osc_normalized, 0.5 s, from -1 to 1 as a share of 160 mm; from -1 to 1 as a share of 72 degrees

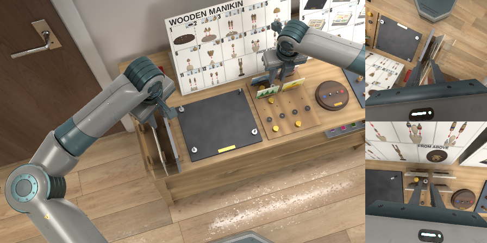R 706 -279 82, 0 0 -100, -8 -100 0, 26. L 615 147 247, -1 0 -100, -54 84 0, 32. Base. Camera 218 136 1233, 35 -5 -94, -28 -96 -5

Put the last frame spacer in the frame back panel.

[0.000, 0.000, 0.000, 0.000, 0.000, 0.000, 0.60, 0.021, -0.100, -0.051, -0.001, -0.001, -0.334, 0.50, 0.000, 0.000, 0.000]
